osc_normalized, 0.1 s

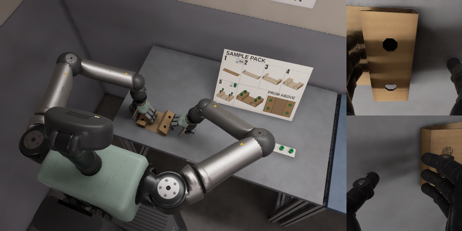R 476 -106 57, 1 41 -91, 4 91 41, 56, tips 0 -43 145, 23 30 147, 0 30 146, -23 30 146. L 498 115 24, 1 7 -100, 6 100 7, 116, tips 0 68 145, 23 -66 147, 0 -66 147, -23 -66 147. Base. Camera -99 -364 1348, 43 21 -88, 36 -93 -5

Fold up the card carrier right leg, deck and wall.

[-0.005, 0.020, 0.005, 0.039, -0.004, 0.001, 0.33, 0.000, 0.020, 0.000, 0.000, 0.000, 0.000, 0.000, 0.000, 0.000, 0.000, 0.000, 0.000, 0.000, 0.000, 0.000, 0.000, 0.000, 0.000, -0.78, 0.000, 0.000, 0.000, 0.000, 0.000, 0.000, 0.000, 0.000, 0.000, 0.000, 0.000, 0.000, 0.000, 0.000, 0.000]
